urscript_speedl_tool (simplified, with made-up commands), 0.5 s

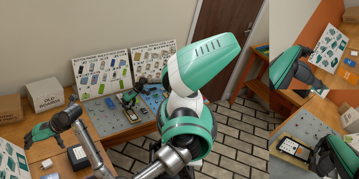R 88 1245 1268, 1 100 -7, -90 -2 -43, 5, tips 18 31 106, 18 58 108, 7 44 74, -10 40 66, -21 39 60. L -243 805 600, 0 100 0, 100 0 -9, 96, tips 15 12 123, 21 -106 124, 4 -106 125, -13 -107 122, -28 -104 102. Base. Camera 2098, 7 64 76, 99 -11 0

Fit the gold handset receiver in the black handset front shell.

right: speedl(in_tool([-0.002, -0.001, 0.030, 0.00, 0.00, 0.00]), a=5)
right: rq_move(255)
right: set_thumb([0.000, 0.010, 0.000])
right: set_index([0.000, -0.009, 0.000])
right: set_middle([0.000, 0.000, 0.000])
right: set_ring([0.000, 0.000, 0.000])
right: set_little([0.000, 0.000, 0.000])
left: speedl(in_tool([0.000, 0.000, 0.000, 0.00, 0.00, 0.00]), a=5)
left: rq_move(0)
left: set_thumb([0.000, 0.000, 0.000])
left: set_index([0.000, 0.000, 0.000])
left: set_middle([0.000, 0.000, 0.000])
left: set_ring([0.000, 0.000, 0.000])
left: set_little([0.000, 0.000, 0.000])
set_base([0.000, 0.000, 0.000])
